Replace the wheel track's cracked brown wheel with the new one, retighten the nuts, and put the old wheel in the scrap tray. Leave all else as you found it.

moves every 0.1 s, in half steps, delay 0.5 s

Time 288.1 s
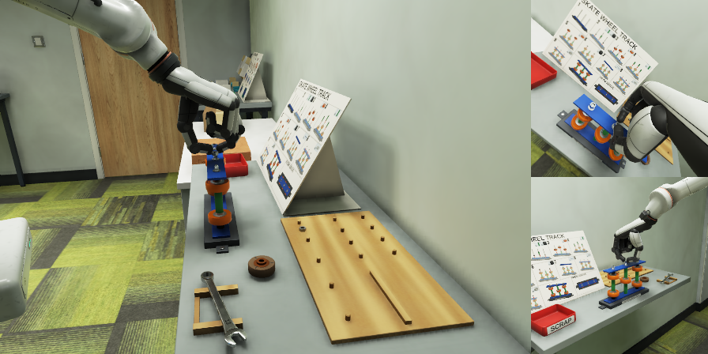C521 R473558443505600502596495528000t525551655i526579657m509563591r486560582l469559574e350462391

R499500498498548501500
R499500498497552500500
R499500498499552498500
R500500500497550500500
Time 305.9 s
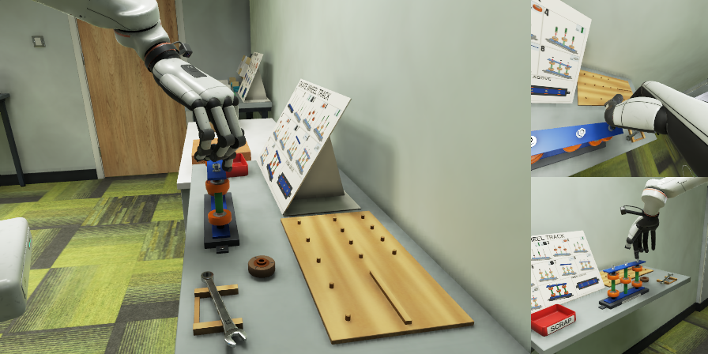C521 R475554423504600497588495452000t547581621i524577679m508564620r485560616l464560614e353462392

R498474494497502492500t499499500i500497499m500500499
R496478485490504485500i500501500
R497492480487506480500i499503501
R498506481488506479500
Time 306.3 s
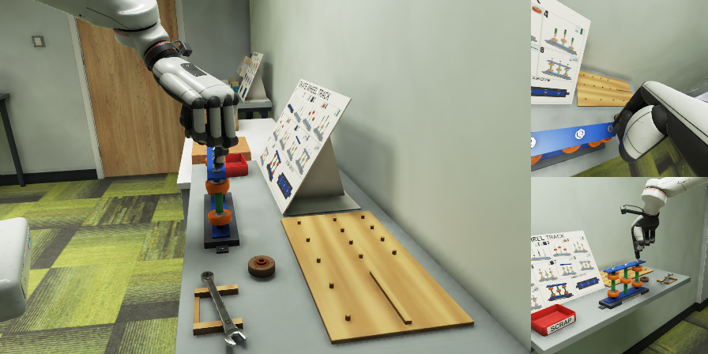C521 R475554423505600497588495452000t531563614i524567677m509562607r486557594l469555586e352462392

R499518486491504482500
R499526493i500502501
R499528498
R499524498
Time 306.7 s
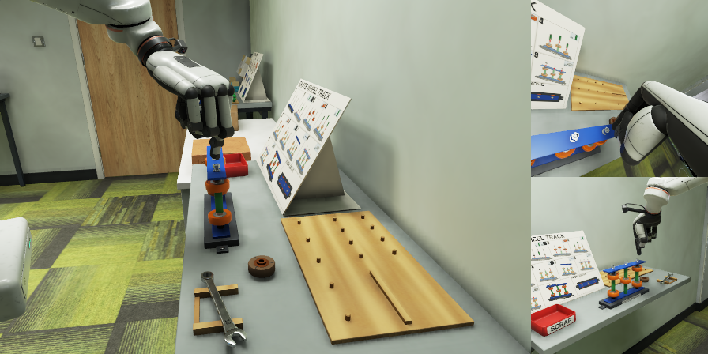C521 R475550421512599492586485451000t530562614i525565676m508562606r486557594l469555585e350462391

R499516498
R499508498
hold
hold
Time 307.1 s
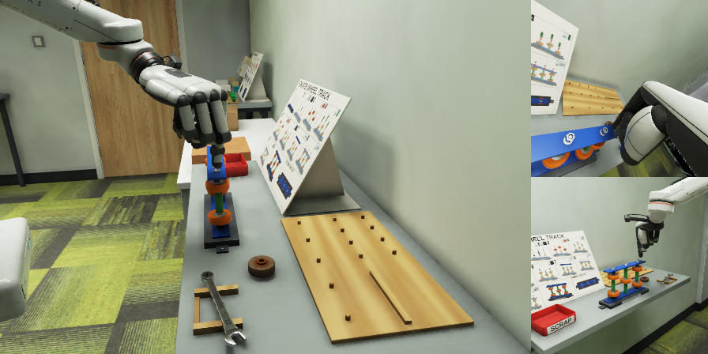C521 R476554418522597487583474450000t530562614i525567677m508562606r486557594l469555585e349462390

hold
Ri500499500
hold
Ri499500500
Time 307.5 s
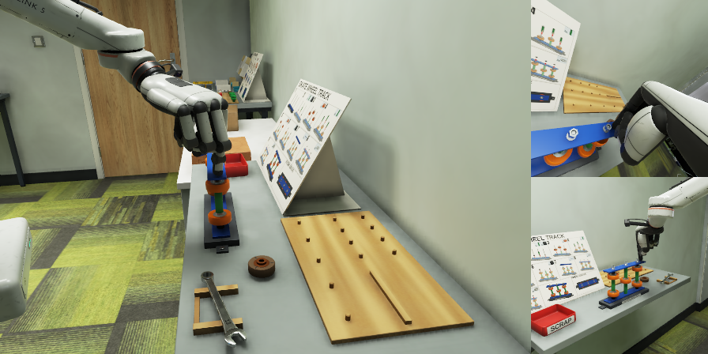C521 R476557418522597487582474450000t530562614i525568677m508562606r486557594l469555585e350462391

hold
R505498506
R522498531
R527498547
R505500532497502500500
R484500505
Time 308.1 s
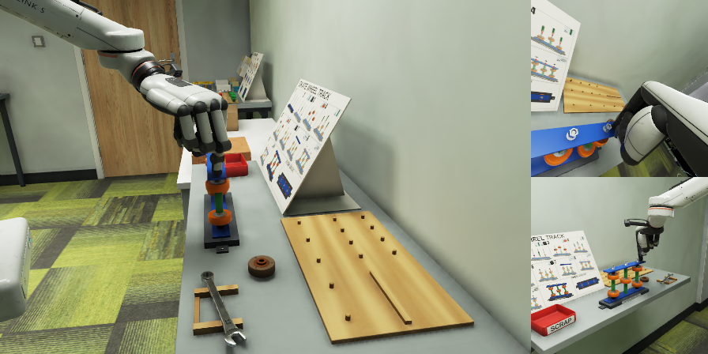C521 R476557418522597487582474450000t530562614i525566676m508562606r486557594l469555585e350462391

R476498486
R477498477i500498500
R470500478
R475498481
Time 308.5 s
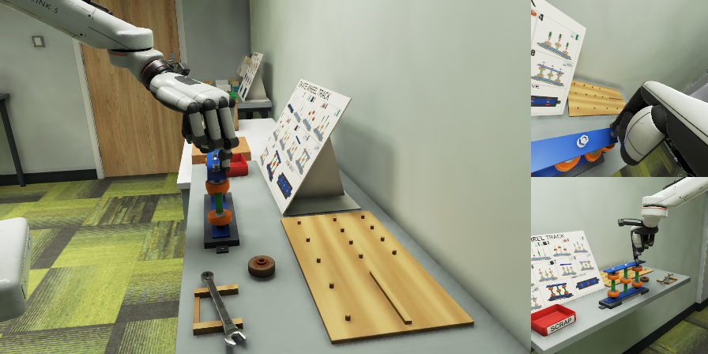C521 R479557425522597486582474450000t530562614i524568677m508562606r486557594l469555585e356462395

R506498478i501492497
R535500486i500498499
R539502518501500502500i500499500
R525498544i499504502
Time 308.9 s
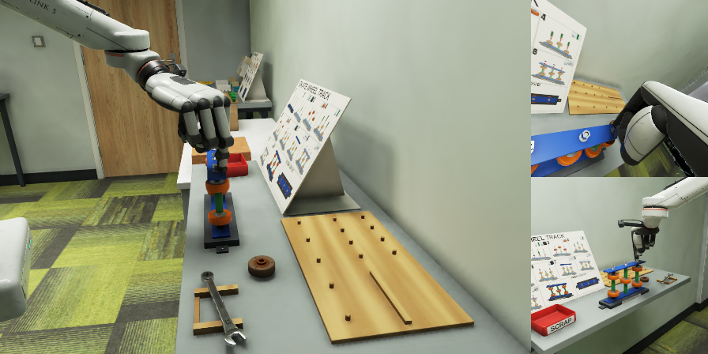C521 R476557423522596486582473449000t530562614i523574679m508562606r486557594l469555585e353462392

R499498534i500499500
R479498506i500499500
R478498484
R477500474
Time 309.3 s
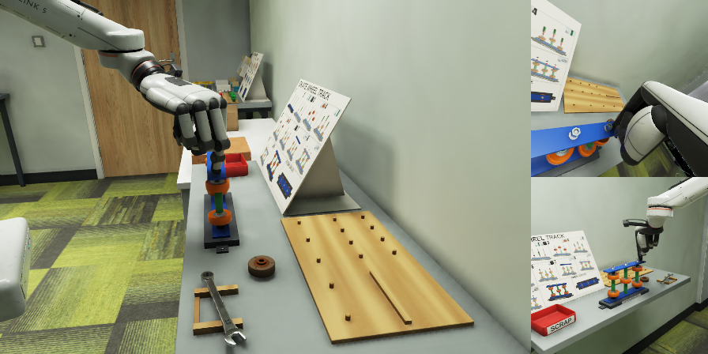C521 R476557419522597486582474449000t530562614i525566676m508562606r486557594l469555585e352462392

R470500478
R472500481i501495498
R502500480i501494498
R533500487
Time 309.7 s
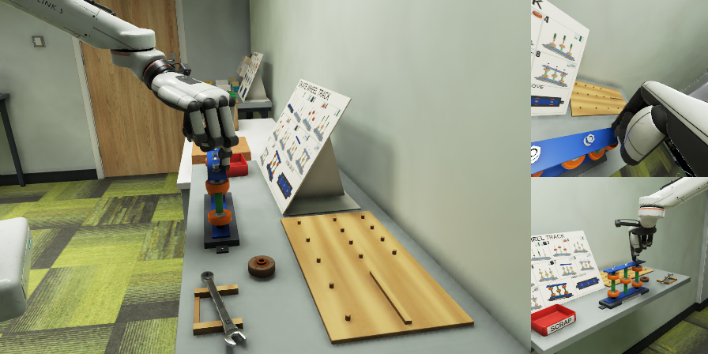C521 R478557425522597486582474449000t530562614i524569677m508562606r486557594l469555585e355462394

R540500519
R526498543i500502501
R499498531
R479498506i499503501
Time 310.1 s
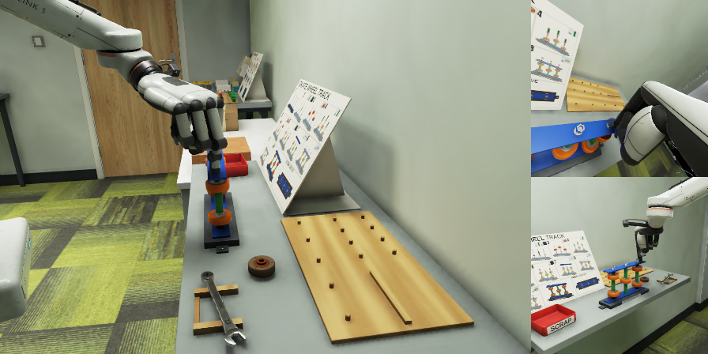C521 R473557420522597486582474449000t530562614i525565676m508562606r486557594l469555585e350462390

R476498486
R477500477
R469500476
R472498481i501494498
